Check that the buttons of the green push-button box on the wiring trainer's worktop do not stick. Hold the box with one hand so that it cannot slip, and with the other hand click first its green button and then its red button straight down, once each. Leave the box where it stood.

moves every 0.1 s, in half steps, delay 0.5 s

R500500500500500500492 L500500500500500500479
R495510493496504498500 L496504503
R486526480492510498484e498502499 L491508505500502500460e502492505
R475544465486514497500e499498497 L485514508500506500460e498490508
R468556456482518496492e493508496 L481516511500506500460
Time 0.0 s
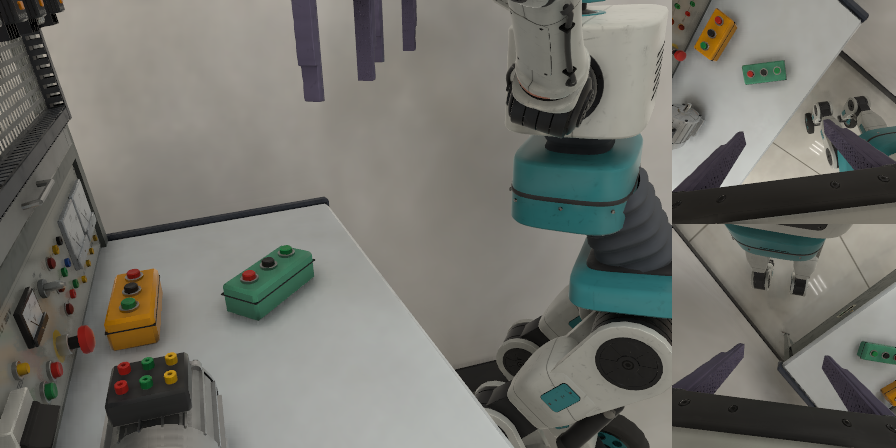C523 R524537529500600500449500414128e570503579 L499535446500600500551500586128e544497394

R462564450478524494500e481530497 L476520513500506500470
R459568447476526495500 L473524514500508500467
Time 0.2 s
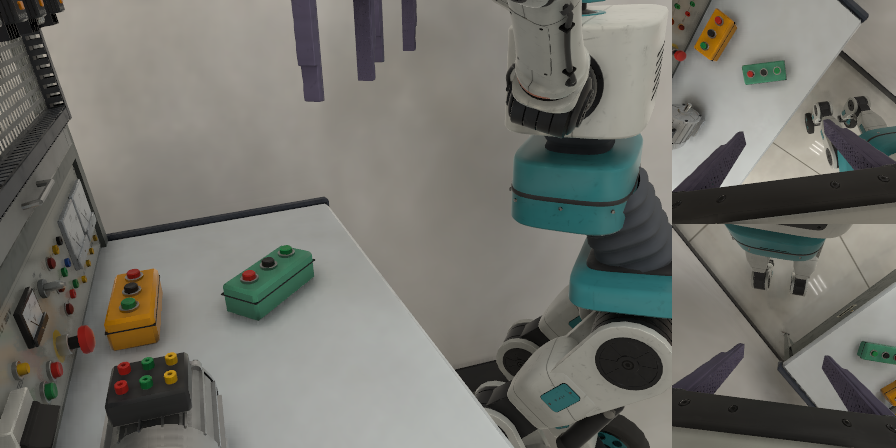C523 R524537529500600500448500414128e570503579 L499535446500600500551500586128e544497394

R460568445474526494500 L472526515500508500500
R460566445474528494500 L475524514500508500478
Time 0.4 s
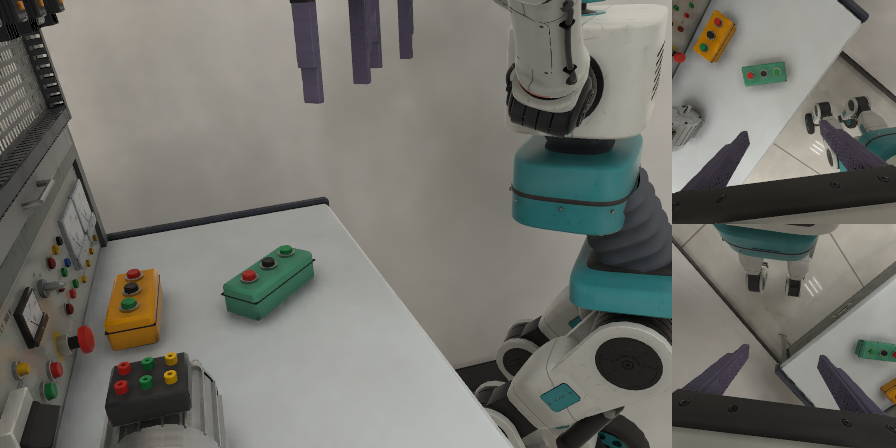C523 R522541526501600496445497417112e569504578 L497536446500600500552500585105e544496394

R460562449475528497500 L475524514502508501500
R462560450475526497500 L475526514501508503478
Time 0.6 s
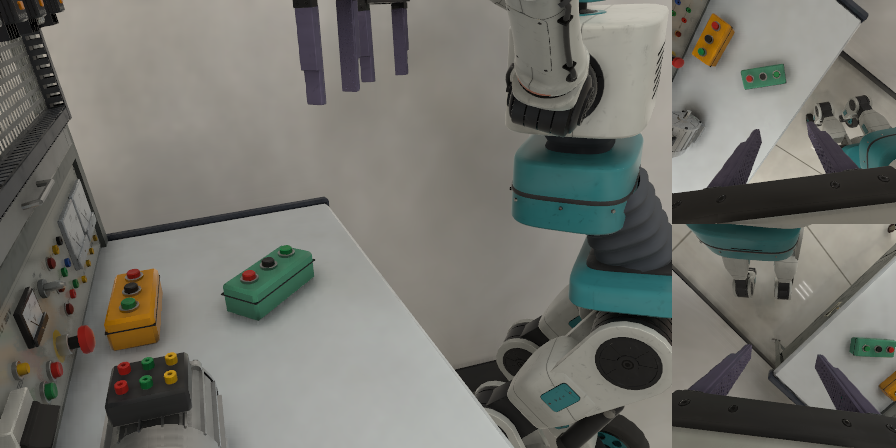C523 R518548521502599489438492422104e569504578 L495538448500600500554500584066e543496395

R464556451476526495500 L476526513499510502500
R465554454474528494500 L476526513500510500500
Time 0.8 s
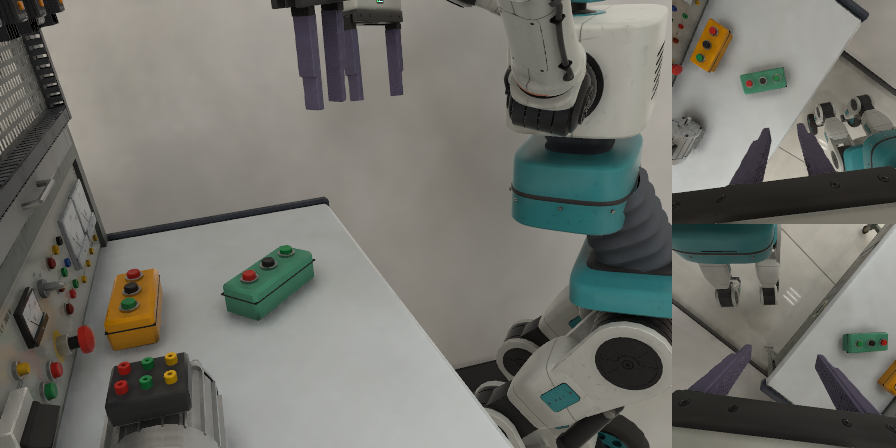C523 R513555515503598479430487429104e566509578 L492541449501600500557500582042e541496396

R466552456473528496500 L476528513502510501500
R467550457475526497500 L478530514502508501500
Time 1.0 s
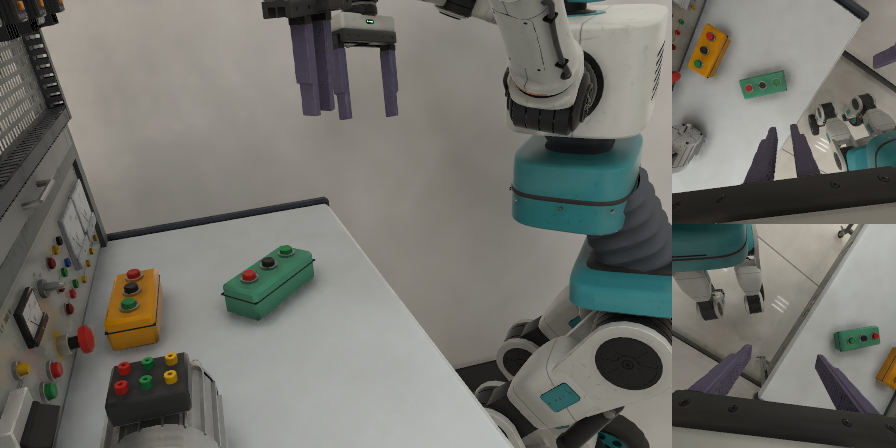C523 R509562509503595470423483439104e563515577 L489544451501600500559500581021e539496398

R469546458476526495500 L479530512500510500500
R470544461476528495500 L479528512500510500500
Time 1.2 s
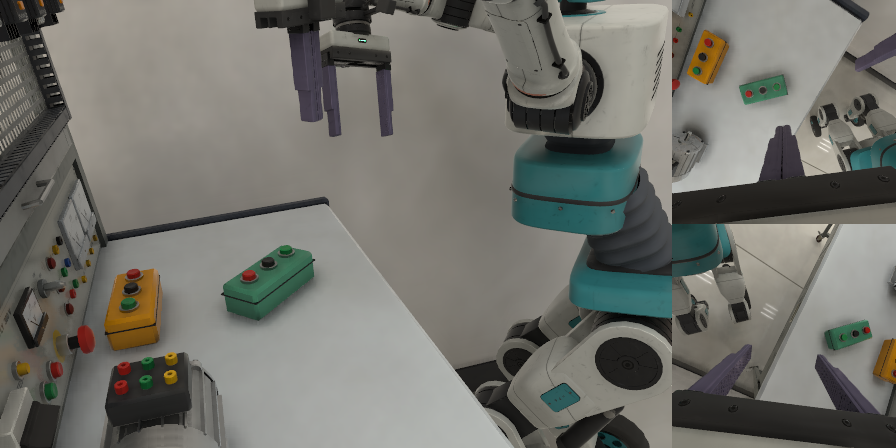C523 R505569504501592461417479448104e561521578 L487547452500600500562500579000e537496398

R470540465476528495500 L480530513500510500500
R472538466474526494500 L481530511501510503500
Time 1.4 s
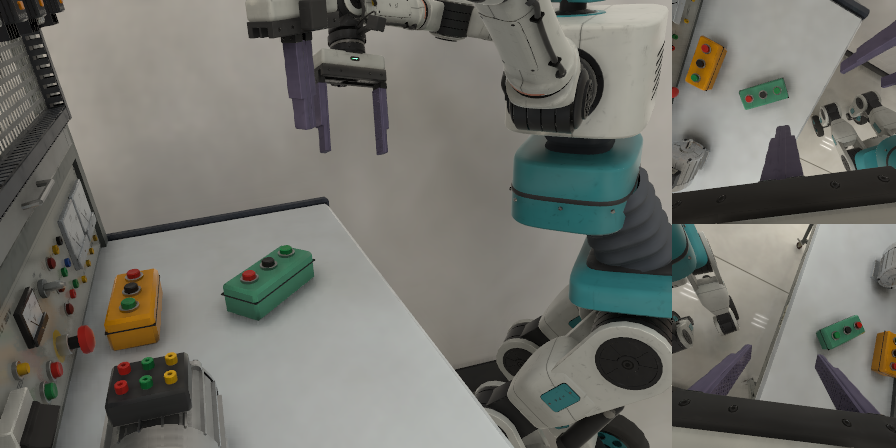C523 R501575499499588452411477460104e559526578 L484550454500600500565500576000e534496400

R472536466474526494500 L482532509501510503500
R473534469476528495500 L482534509500512500500
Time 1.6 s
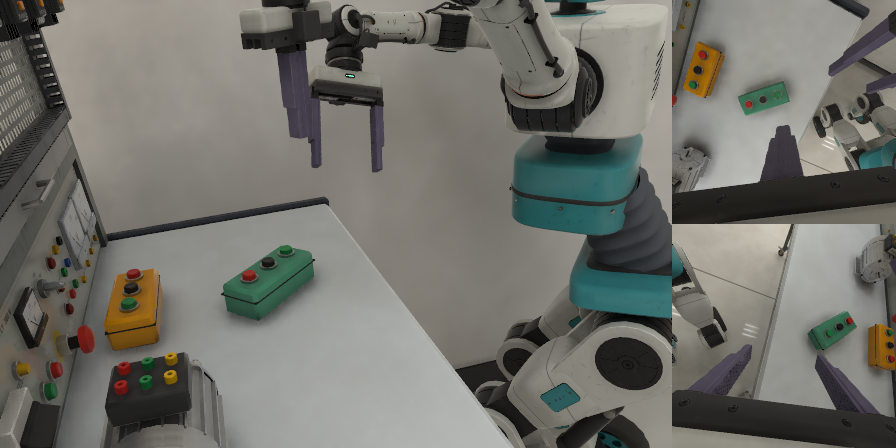C523 R498580494495583444408475471104e558532579 L482553455500600500567500574000e532497400

R476532472476528495500e506540510 L484534510500512500500
R477528475474526494500e505538507 L485534508500510500500
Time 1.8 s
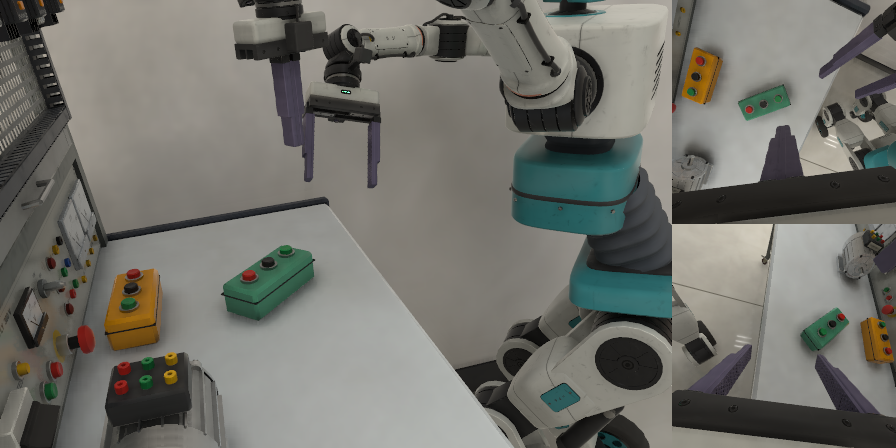C523 R494585490490578438405475484104e558538580 L479556457501600500570500571000e530497402

R478526476476526495500 L488534507500512500500
R478524476476528495500 L488536507500512500500
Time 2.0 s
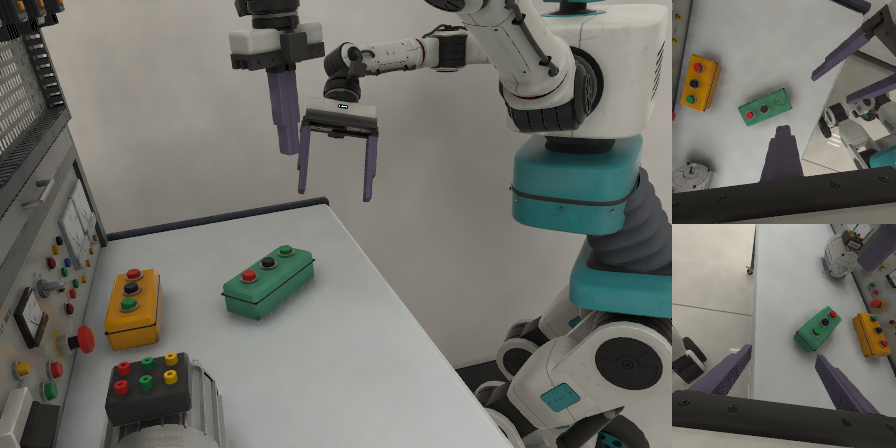C523 R491589486486572431403477495104e558543581 L477560458500600500573500568000e528498402

R481522480476528495500 L490536506502512501500
R482518482476526495500 L491536505500512500500
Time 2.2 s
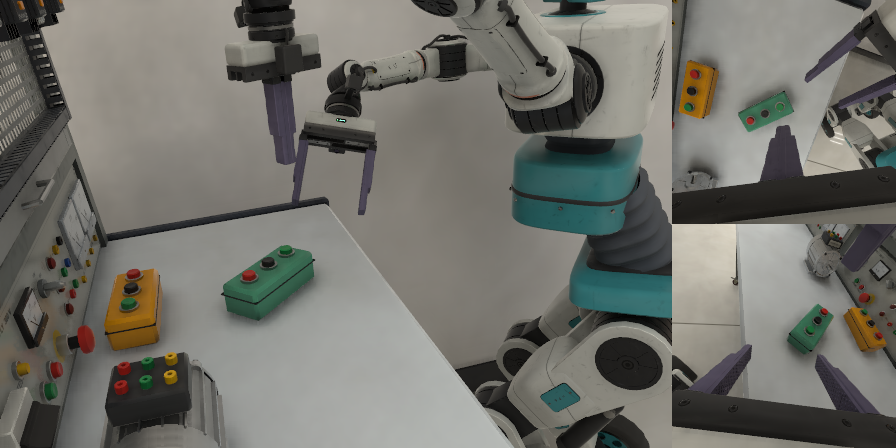C523 R488593483480565427403479508104e558548581 L475564459500600500576500565000e526499403

R483516485476524495500 L495534502500512500500
R486514487478522496500 L496532503499510502500
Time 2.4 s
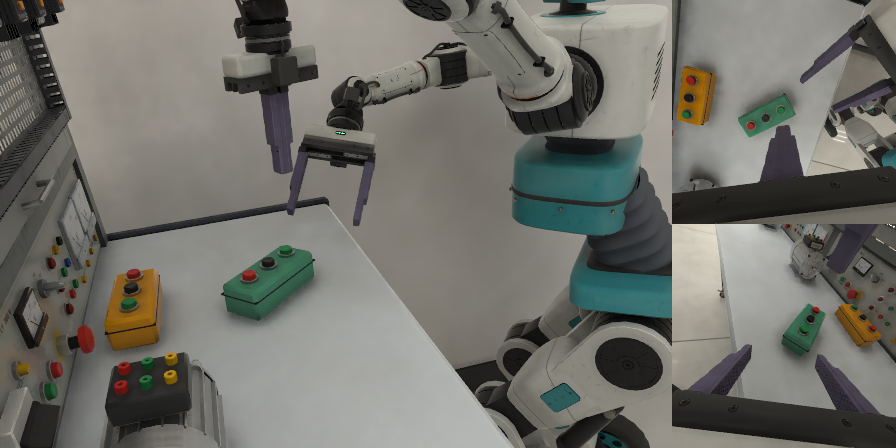C523 R485596480474559423403483520104e559552582 L474567460500600500579500562000e525500404

R491508491484518497500 L497526501499508502500
R494506495490514497500 L500518500502506501500
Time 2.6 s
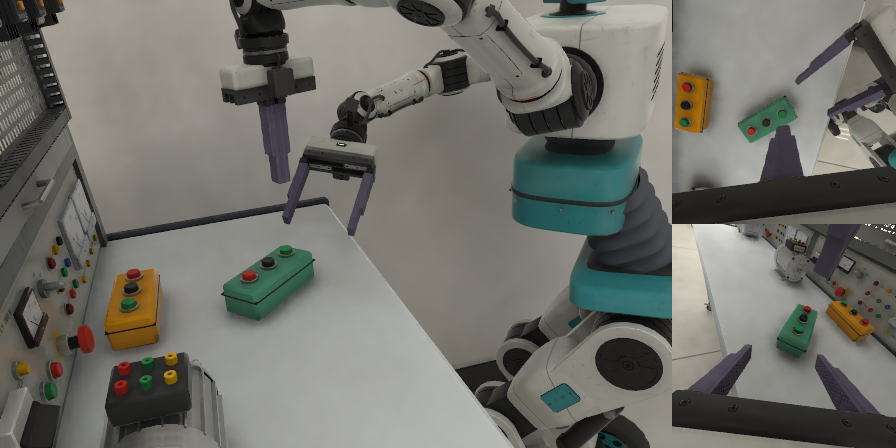C523 R483598477467552422406487531104e559556582 L473571460500600500582500558000e523501405

R496504498494508499500 L500510500502504501500
L500504500500502500500
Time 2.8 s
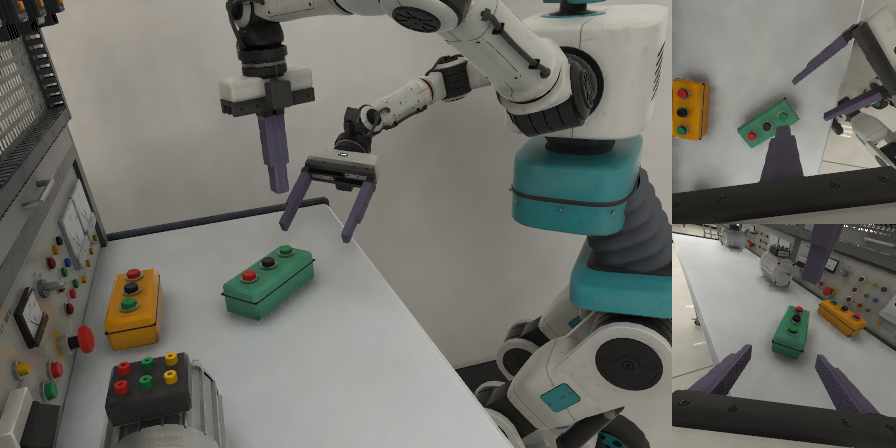C523 R481600475460546421409492541104e560559583 L472575461501600500584500554000e522502405

hold
hold
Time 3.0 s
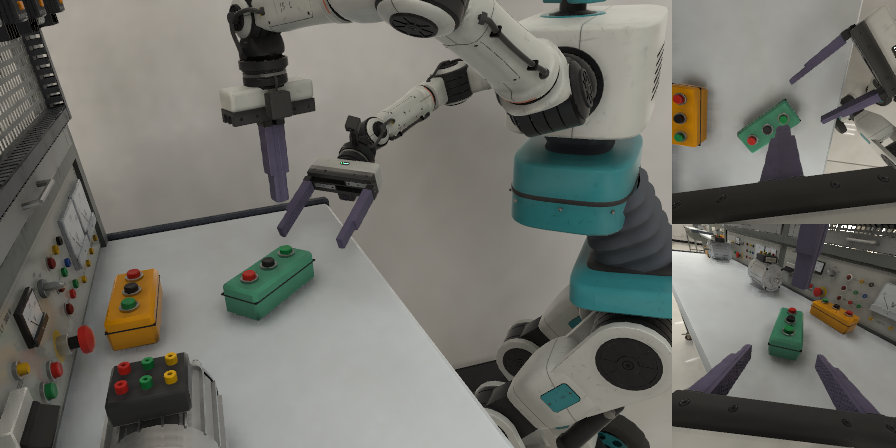C523 R480602474454540421413497549104e561562582 L471579461500600499586500551000e521504405

R497500496
R493506488 L499512497
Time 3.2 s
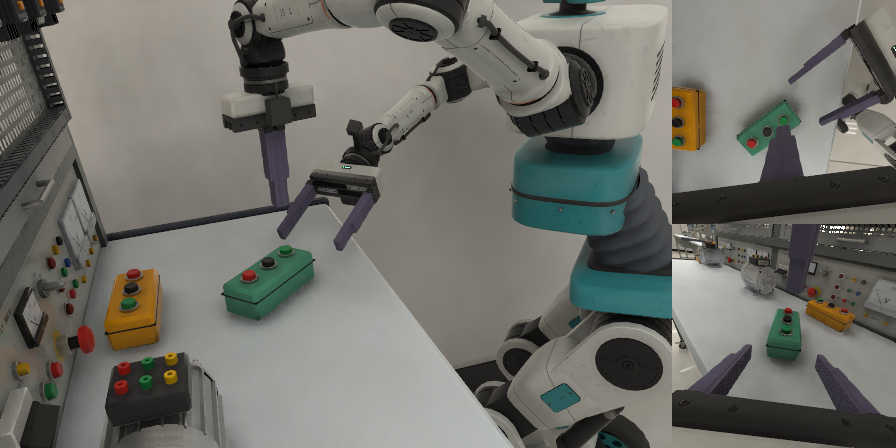C523 R479602474451538421415499553104e560560582 L471580461500600500587500549000e520505405

R487512476 L499526497
R482516464 L499538497
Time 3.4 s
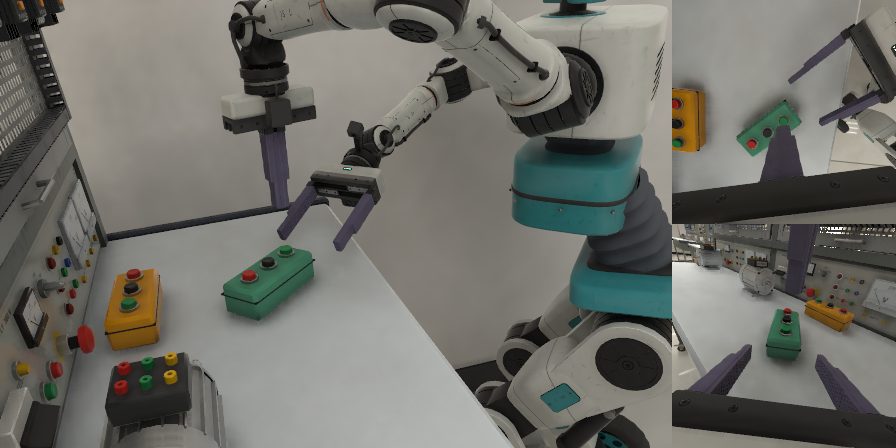C523 R479602474451537421415500553104e560560582 L471581461500600500587500549000e520505404

R476518462 L501542498
R477518464 L500538500
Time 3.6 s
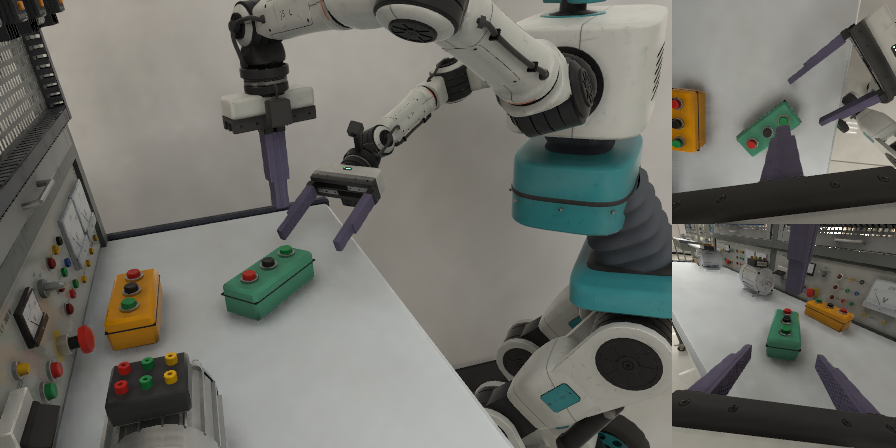C523 R479602474451537421415500553104e560560582 L471581461500600500587500549000e520505405

R481514471500500500460 L500532500
R486510480500500500460 L500522500
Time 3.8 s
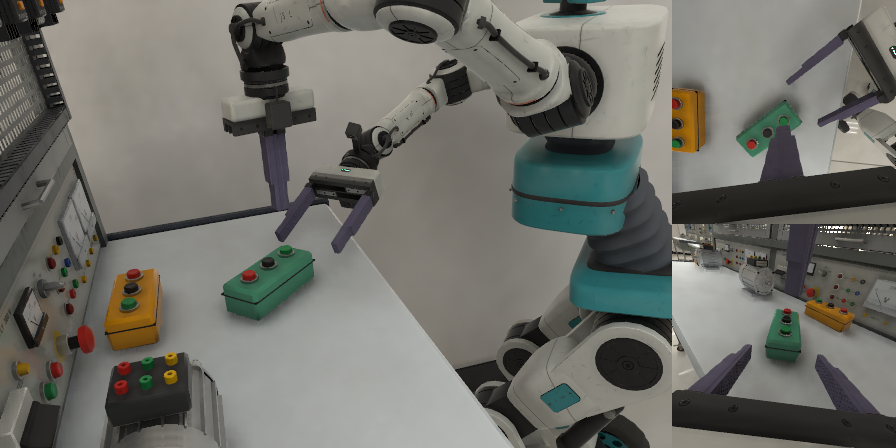C523 R478603472451537421415500553104e560561581 L471582461500600500587500549000e520505404

R491506487500502500460 L500516500
R495502493 L500508500
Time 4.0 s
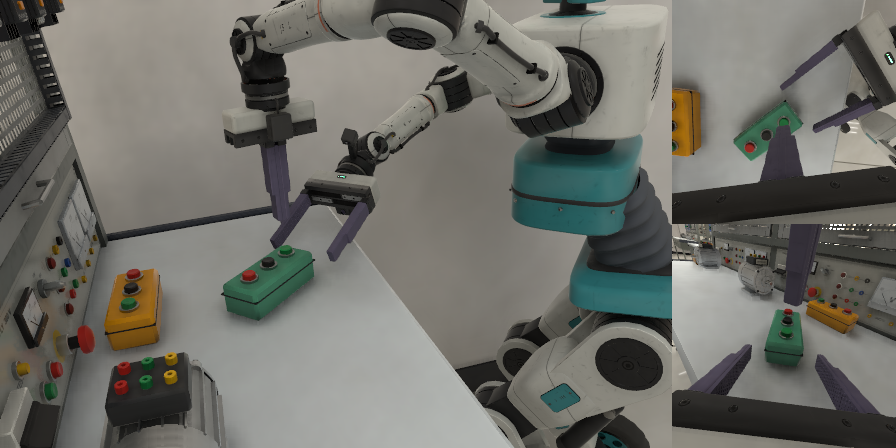C523 R476605468451537421415500553104e559564577 L471587461500600500587500549000e519506404

R498500499500500500460
R500500500500500500481
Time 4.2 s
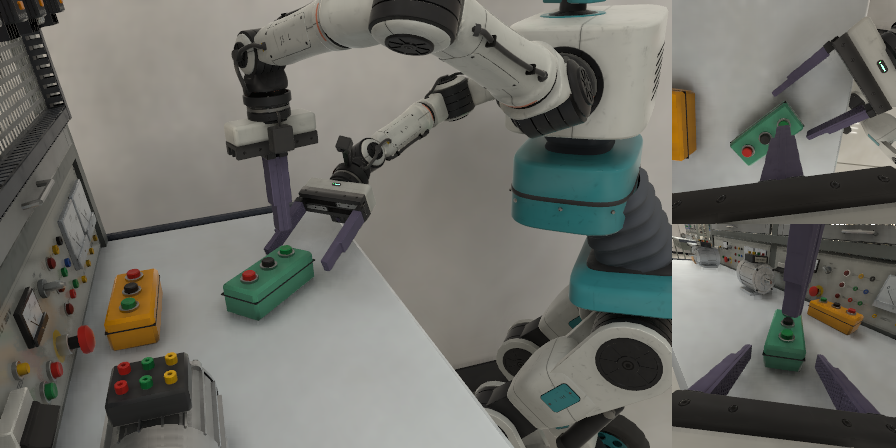C523 R474607464451537421415500553104e559568571 L471591461500600500587500549000e518508404

hold
hold
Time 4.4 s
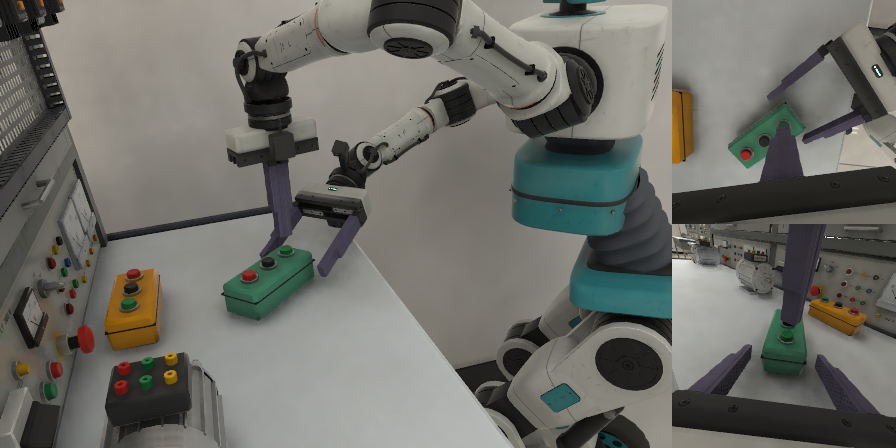C523 R472608462451537421415500552104e559570567 L471593461500600500587500549000e518508404

hold
hold
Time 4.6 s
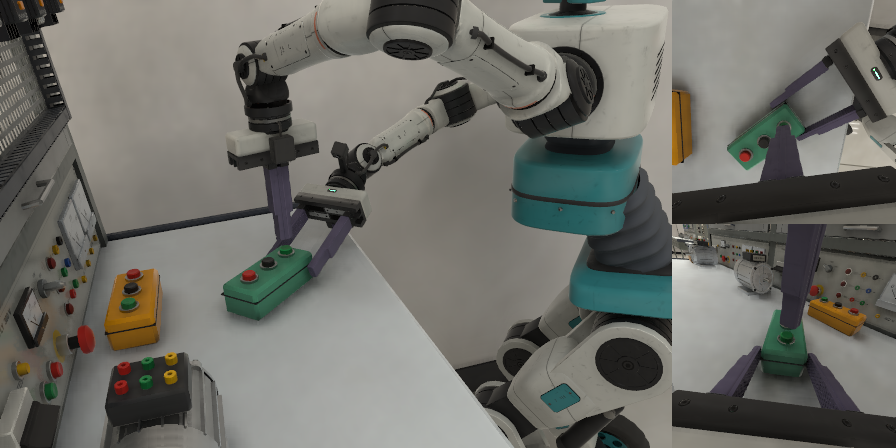C523 R472608462451537421415500553066e558570566 L471594461500600500587500549000e517509404

L498510499
L498518499
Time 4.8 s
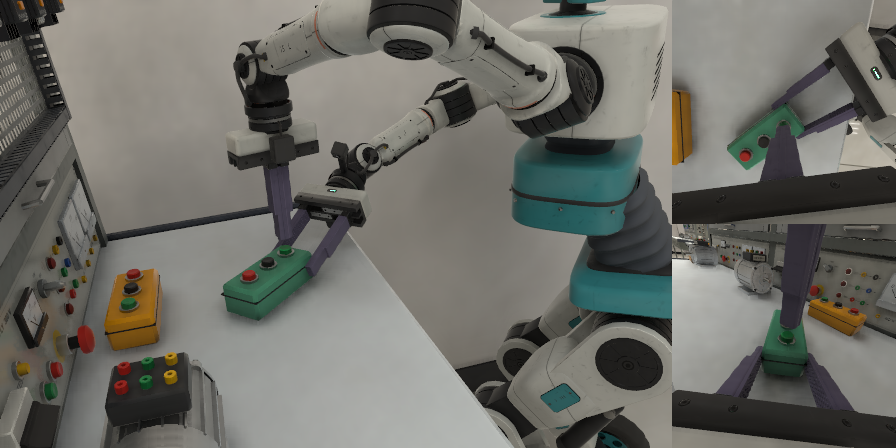C523 R472608462451537421415500553066e558570566 L471594461500600500587500549000e518509404

L500520500
L500518500
L500516500
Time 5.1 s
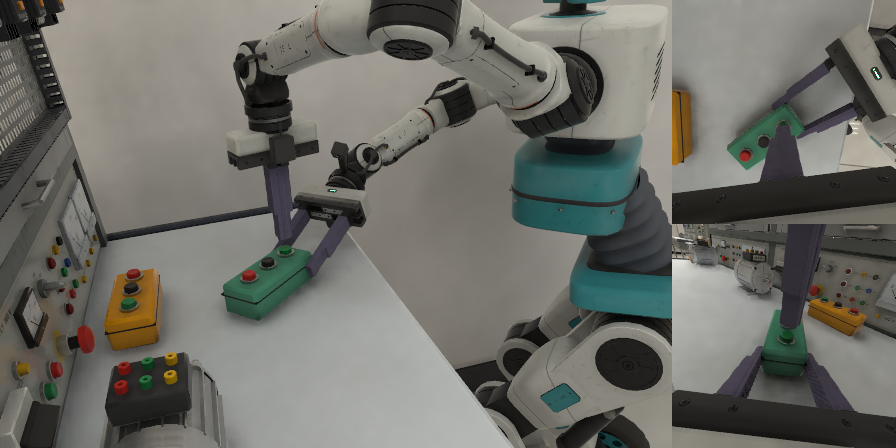C523 R472608462451537421415500553065e558570566 L471594461500600500587500549000e518509404

L500514500
L500512500
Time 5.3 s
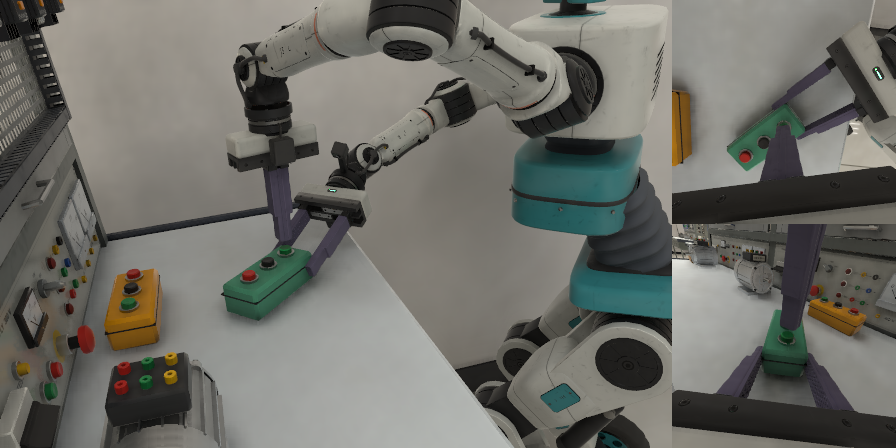C523 R472608462451537421415500553065e558570566 L471595460500600500587500549000e517509404

L500512500
hold
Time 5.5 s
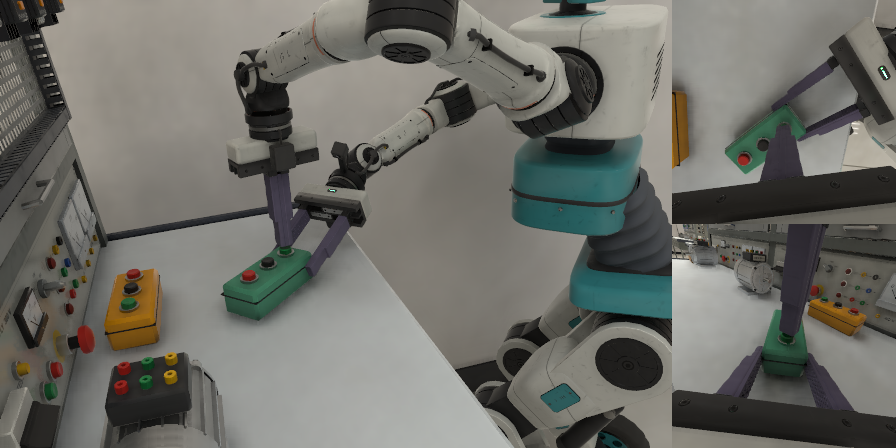C523 R472608462451537421415500553065e558570566 L471597461500600500587500549000e517510404

hold
L500498500
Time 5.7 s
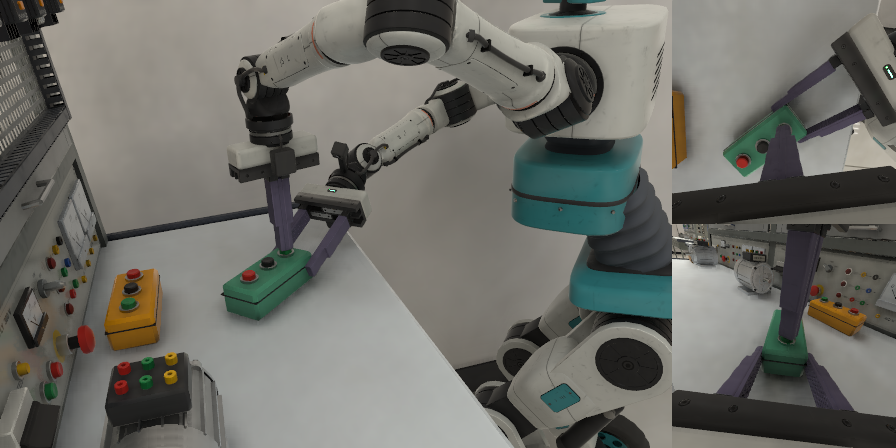C523 R472608462451537421415500553065e558570566 L471599460500600500587500549000e516510404

L500486500
L497474496
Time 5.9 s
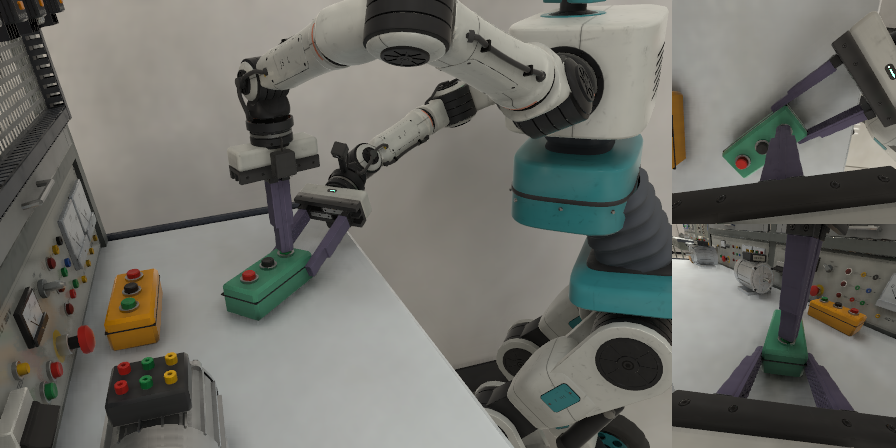C523 R472608462451537421415500553065e558570566 L471599460500600500587500549000e516510404

L494470490
L485474477
L476480462
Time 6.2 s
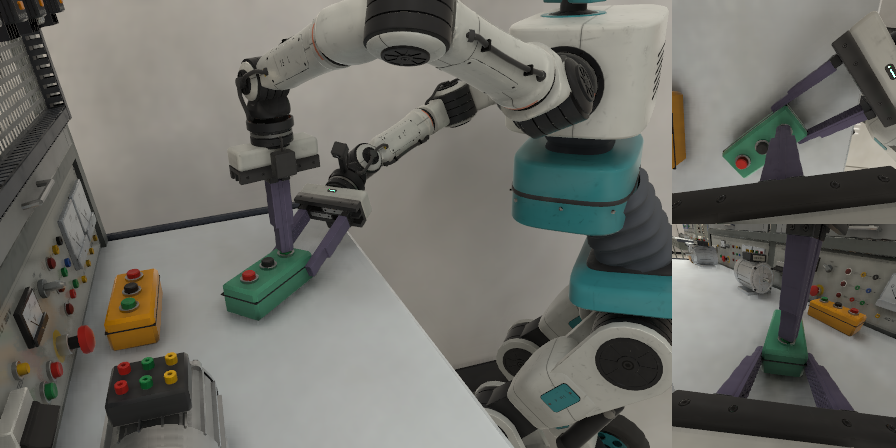C523 R472608462451537421415500553065e558570566 L471599460500600500587500549000e516510404

L470488447
L465496440
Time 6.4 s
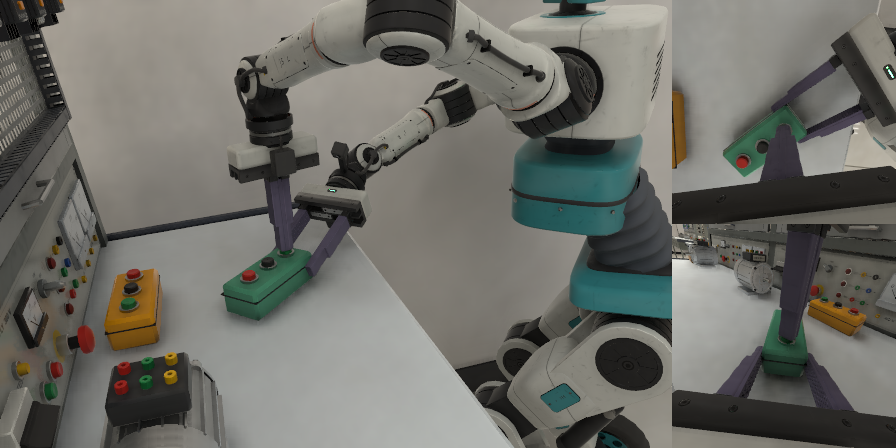C523 R472608462451537421415500553065e558570566 L471598460500600500587500549000e516510404

L466504443
L470508452e502508492
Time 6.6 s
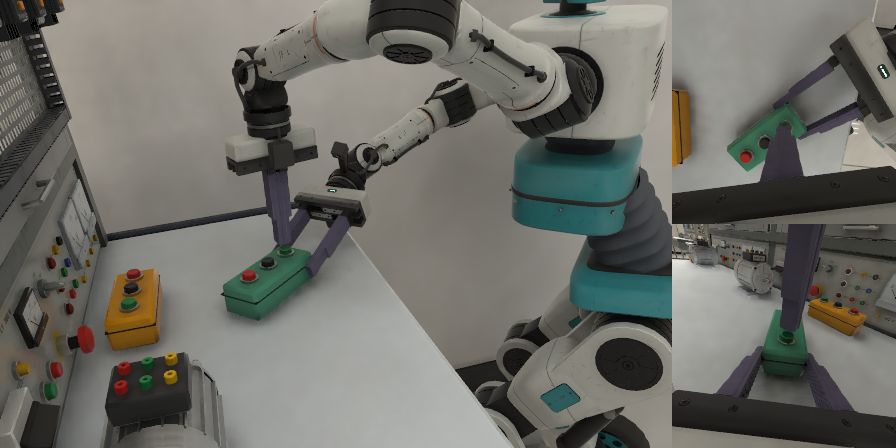C523 R472608462451537421415500553065e558570566 L470595460500600500587500549000e517510403

L479514465
L487518480
